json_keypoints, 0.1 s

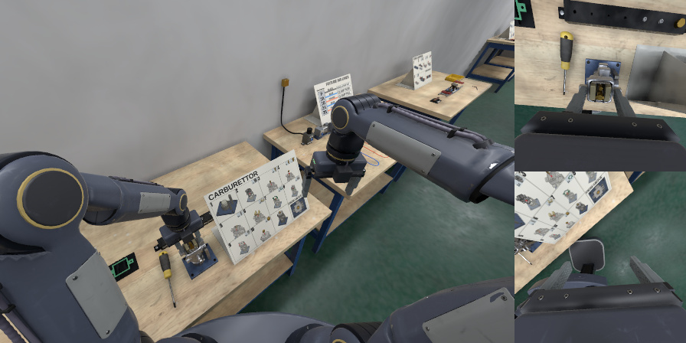R 391 -214 369, 0 0 -100, 0 -100 0, 110. L 381 200 148, 0 0 -100, 56 -83 0, 51. Base. Camera 55 -5 772, 72 -4 -69, -6 -100 0
{"right": {"points": [391.2, -214.3, 489.0, 391.2, -149.2, 369.1, 391.0, -279.2, 369.0]}, "left": {"points": [381.3, 199.2, 267.5, 400.8, 170.1, 147.4, 361.4, 228.9, 147.6]}, "base": [0.0, 0.0, 0.000]}

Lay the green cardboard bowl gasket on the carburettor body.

{"right": {"points": [391.1, -214.2, 489.0, 391.2, -149.2, 369.0, 391.0, -279.2, 368.9]}, "left": {"points": [381.1, 199.3, 267.3, 399.9, 171.4, 147.2, 362.2, 227.7, 147.4]}}
